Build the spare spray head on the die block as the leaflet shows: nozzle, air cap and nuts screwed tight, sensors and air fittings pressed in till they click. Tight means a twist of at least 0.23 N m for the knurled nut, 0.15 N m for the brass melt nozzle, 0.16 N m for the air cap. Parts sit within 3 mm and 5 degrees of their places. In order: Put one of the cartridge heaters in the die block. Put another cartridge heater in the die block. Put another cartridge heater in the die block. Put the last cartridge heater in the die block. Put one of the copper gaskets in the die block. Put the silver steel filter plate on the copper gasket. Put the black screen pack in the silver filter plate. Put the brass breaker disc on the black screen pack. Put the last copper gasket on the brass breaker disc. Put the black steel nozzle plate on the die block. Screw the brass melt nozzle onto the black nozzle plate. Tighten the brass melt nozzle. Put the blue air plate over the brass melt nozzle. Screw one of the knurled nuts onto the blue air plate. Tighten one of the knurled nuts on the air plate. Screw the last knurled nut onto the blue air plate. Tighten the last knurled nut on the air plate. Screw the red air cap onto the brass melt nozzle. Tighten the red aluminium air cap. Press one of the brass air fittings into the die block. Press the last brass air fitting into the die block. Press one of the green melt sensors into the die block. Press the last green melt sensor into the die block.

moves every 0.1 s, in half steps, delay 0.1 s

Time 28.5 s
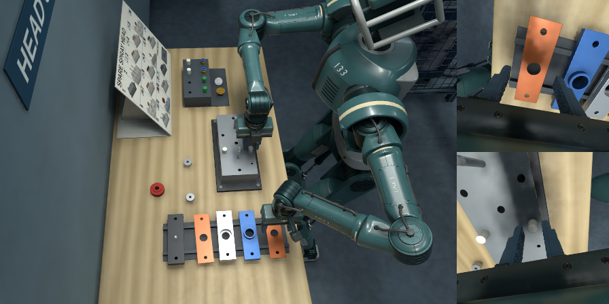C556 R530769438499600499600501510028e528708513 L547781369498600499400498491066e605701329

R480418525
R472434540
R464460560
R458482576
R446504594
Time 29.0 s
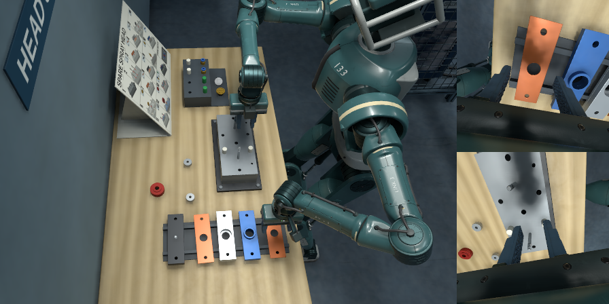C556 R523754450499600499600501510032e527701526 L547781369498600499400498491066e605701329

R437518605
R434526610
R435526609
R433524609503500500500
R431524610
